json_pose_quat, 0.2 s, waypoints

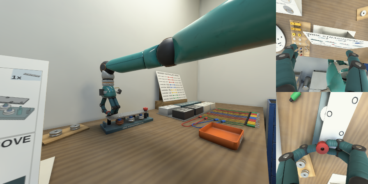R 623 -256 65, -1 -1 -100, -98 -21 1, 20, tips 0 -19 129, 12 18 130, -12 17 130. L 488 283 377, 0 0 -100, 0 -100 0, 126, tips 0 75 145, 12 -74 147, -12 -74 147. Base. Head -41 2. Camera 175 -60 199, 75 -66 -4, -66 -75 0
{"right": {"position": [0.623, -0.256, 0.065], "rotation": [0.006, 0.778, -0.628, 0.001], "gripper": 0.020, "thumb": [0.000, -0.019, 0.129], "index": [0.012, 0.018, 0.130], "middle": [-0.012, 0.017, 0.130]}, "left": {"position": [0.488, 0.283, 0.377], "rotation": [0.000, -1.000, -0.001, 0.001], "gripper": 0.126, "thumb": [0.000, 0.075, 0.145], "index": [0.012, -0.074, 0.147], "middle": [-0.012, -0.074, 0.147]}, "base": [0.000, 0.000, 0.000], "head": [-0.721, 0.037]}

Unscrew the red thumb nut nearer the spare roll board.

{"right": {"position": [0.623, -0.256, 0.066], "rotation": [0.006, 0.762, -0.648, 0.001], "gripper": 0.005, "thumb": [0.000, -0.016, 0.127], "index": [0.012, 0.015, 0.129], "middle": [-0.012, 0.014, 0.129]}, "left": {"position": [0.487, 0.283, 0.377]}, "head": [-0.720, 0.037]}
